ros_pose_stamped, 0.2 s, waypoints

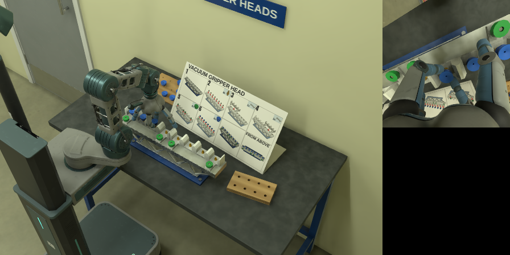R 380 -135 150, 0 0 -100, 94 35 0, 23, tips 0 -20 156, 97 0 156, 0 22 156, -97 0 156. Base. Camera -648 -1170 1579, 55 44 -71, 60 -80 -3
pose: {position: {x: 0.3800, y: -0.1349, z: 0.1501}, orientation: {x: 0.569, y: 0.822, z: -0.002, w: 0.001}}
gripper: {position: 0.0227}
thumb: {thumb_x: 0.0000, thumb_y: -0.0201, thumb_z: 0.1562}
index: {index_x: 0.0974, index_y: 0.0000, index_z: 0.1562}
middle: {middle_x: 0.0000, middle_y: 0.0216, middle_z: 0.1560}
ring: {ring_x: -0.0972, ring_y: 0.0000, ring_z: 0.1562}
base: {forward: 0.0000, left: 0.0000, turn_left: 0.000}

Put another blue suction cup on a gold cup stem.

pose: {position: {x: 0.3798, y: -0.1347, z: 0.1480}, orientation: {x: 0.569, y: 0.822, z: -0.002, w: 0.001}}
gripper: {position: 0.0078}
thumb: {thumb_x: 0.0000, thumb_y: -0.0008, thumb_z: 0.1460}
index: {index_x: 0.0972, index_y: 0.0000, index_z: 0.1563}
middle: {middle_x: 0.0000, middle_y: -0.0117, middle_z: 0.1335}
ring: {ring_x: -0.0971, ring_y: 0.0000, ring_z: 0.1563}
base: {forward: 0.0001, left: 0.0000, turn_left: 0.000}
